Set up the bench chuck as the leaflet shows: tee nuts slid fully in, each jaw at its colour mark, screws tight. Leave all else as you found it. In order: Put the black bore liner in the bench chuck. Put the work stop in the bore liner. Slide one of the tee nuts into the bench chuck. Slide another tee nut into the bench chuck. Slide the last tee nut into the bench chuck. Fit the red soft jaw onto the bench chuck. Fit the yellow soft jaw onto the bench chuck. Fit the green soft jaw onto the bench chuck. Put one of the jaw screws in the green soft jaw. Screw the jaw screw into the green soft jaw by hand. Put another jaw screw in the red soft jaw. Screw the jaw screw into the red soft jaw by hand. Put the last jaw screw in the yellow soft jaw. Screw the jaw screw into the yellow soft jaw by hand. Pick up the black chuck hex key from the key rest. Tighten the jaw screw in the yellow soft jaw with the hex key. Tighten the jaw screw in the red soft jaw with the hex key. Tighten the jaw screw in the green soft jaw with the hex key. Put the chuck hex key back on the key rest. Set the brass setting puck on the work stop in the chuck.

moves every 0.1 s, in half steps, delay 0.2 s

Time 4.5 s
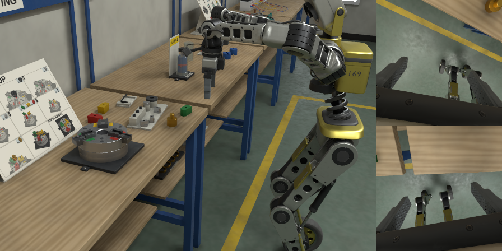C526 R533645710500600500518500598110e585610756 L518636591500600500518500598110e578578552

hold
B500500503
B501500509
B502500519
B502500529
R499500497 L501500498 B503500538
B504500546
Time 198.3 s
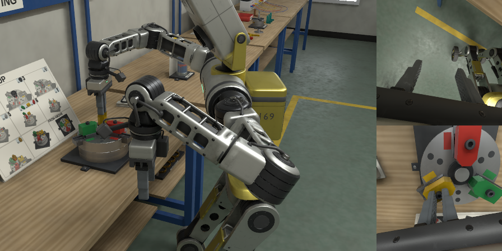C526 R425654584500600500471500404011e464600644 L476635440500600500510500599061e537611417

R500500500500622500500
R500500500500622500500e502484497
R501500498500612500500
R501500498500570500500
R500500500500526500500
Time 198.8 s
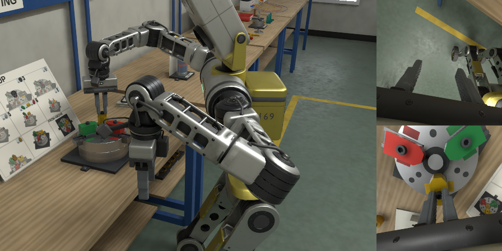C526 R425654584500600500401500484011e465598644 L476635440500600500510500599061e537611417

hold
hold
R500500500500500500514
R500500500500500500507
hold
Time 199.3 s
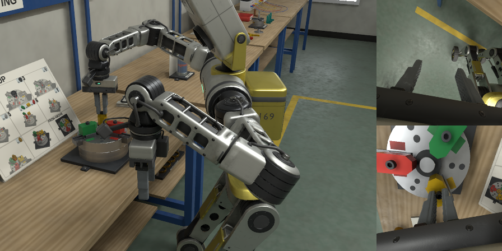C526 R425654584500600500400500505011e465597644 L476635440500600500510500599061e537611417

hold
R500500500500492500500
R500500500500450500500
R500500500500406500500
R500500500500384500500
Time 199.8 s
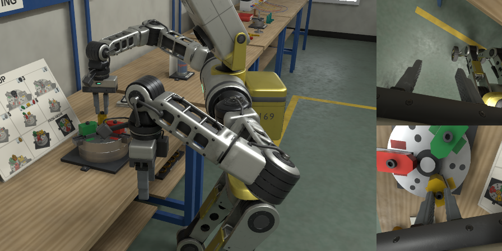C526 R425654584500600500400500498018e465597644 L476635440500600500510500599061e537611417

R500500500500380500500
R500500500500380500500e498504499
R500500500500378500500
R500500500500378500500
R499500502500380500500
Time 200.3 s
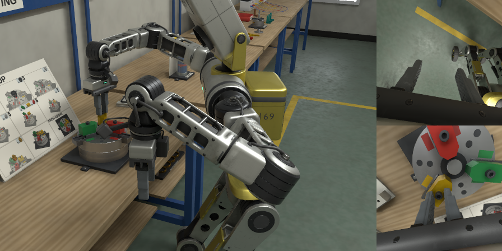C526 R425654584500600500454500411018e464600644 L476635440500600500510500599061e537612417

R499500502500380500500
R500500500500380500500
R501502498500380500500e498504499
R500502500500378500500
R500500500500378500500
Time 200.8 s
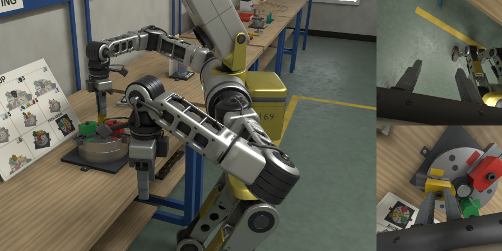C526 R425654584500600500560500420018e464603644 L476635440500600500510500599061e537612417

R500500500500380500500
R500500500500380500500
R500500500500380500500e500500500
R500500500500380500500
R500498500500378500500
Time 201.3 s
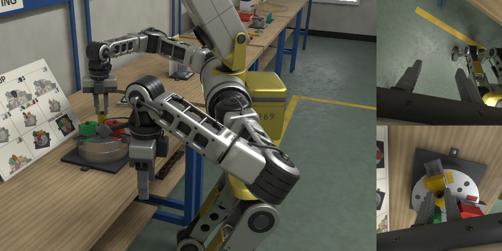C526 R425654584500600500598500519018e463605644 L476635440500600500510500599061e537612417

R500500500500378500500
R500500500500380500500
R500502500500380500500
R500500500500380500500e500502500
R500500500500380500500
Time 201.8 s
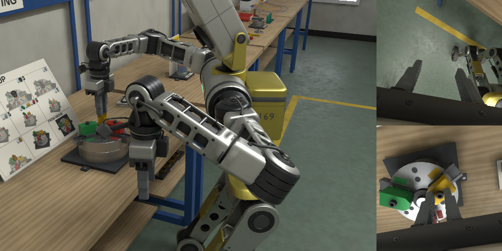C526 R425654584500600500525500597018e463606645 L476635440500600500510500599061e537611417

R500500500500386500481
R500500500501428498500
R500500500500474500500
R500500500500496500500
R500500500500508500500
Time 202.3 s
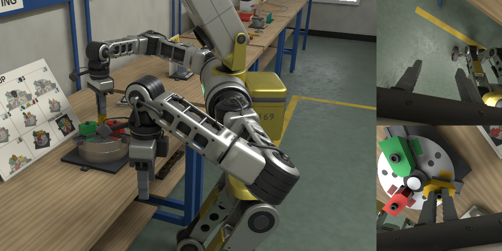C526 R425654584500600500442500581012e463608645 L476635440500600500510500599061e537612417

R500500500500550500500
R500500500500596500500
R500500500500616500500e502490501
R500500500500620500500
R501500498500622500500
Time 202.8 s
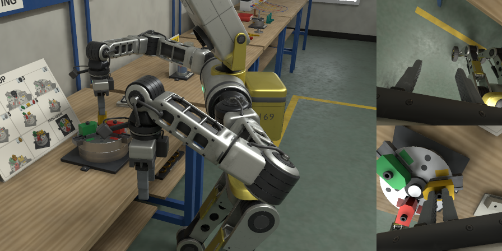C526 R425654584500600500485500599011e463608645 L476635440500600500510500599061e537612417

R501500498500620500500
R501500498500620500500e503490502
R500500500498620499500
R501500498498622499500
R501500498500622500500
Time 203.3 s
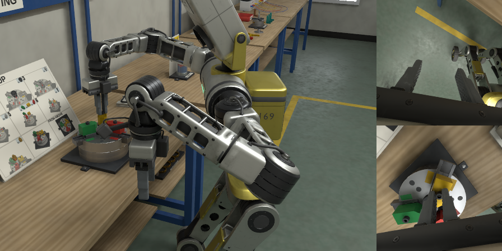C526 R425654584499600500582500557011e463605645 L476635440500600500510500599061e537611417

R501500498500620500500
R501500498500620500500e501488498
R500500500500620500500
R498500499500620500500
R498500499500622500500
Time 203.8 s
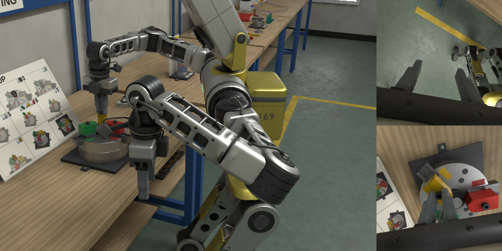C526 R425654584500600500587501451011e464604645 L476635440500600500510500599061e537612417

R501500498500622500500
R501500498500620500500e503486499
R500500500500620500500
R500500500500620500500
R500500500500622500500
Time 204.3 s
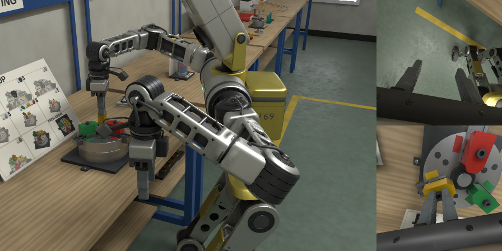C526 R425654584500600501493501400011e464601644 L476635440500600500510500599061e537612417

R501500498500622500500
R501500498500620500500e503488499
R500500500500620500500
R500500500500612500500
R500500500500572500500
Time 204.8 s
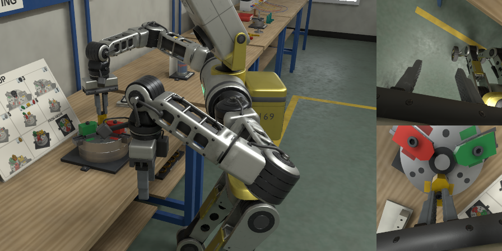C526 R425654584500600500407500463011e464599644 L476635440500600500510500599061e537612417

hold
R500500500500504500500
hold
R500500500500500500514
R500500500500500500508
hold
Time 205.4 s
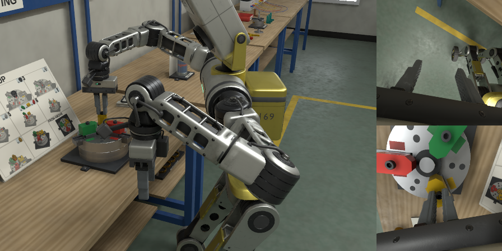C526 R425654584500600500400500505011e465598644 L476635440500600500510500599061e537612417

hold
R500500500500492500500
R500500500500454500500
R500500500500412500500
R500500500500392500500e501504503
